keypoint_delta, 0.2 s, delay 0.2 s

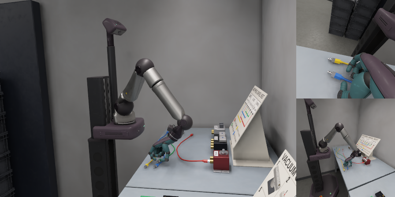R 28 491 1294, -16 95 -26, -86 0 51, 15, tips 17 26 106, 17 68 107, 6 43 74, -10 40 66, -21 40 59. Base. Camera 510, -1 13 99, 100 5 0

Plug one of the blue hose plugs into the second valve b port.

R488524488499499503506499496t500500500i500501500m500500500r500499500l499500500 B500500500
